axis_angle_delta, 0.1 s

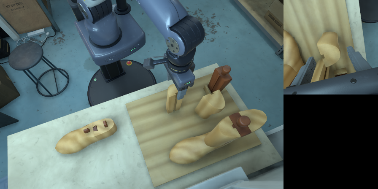R 513 91 177, 3 -1 -100, -99 15 -3, 70. Base. Camera 726 -116 708, -41 16 -90, 48 87 -7

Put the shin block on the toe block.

position: 0.0 0.0 -1.3
base: 0.0 0.0 0.0
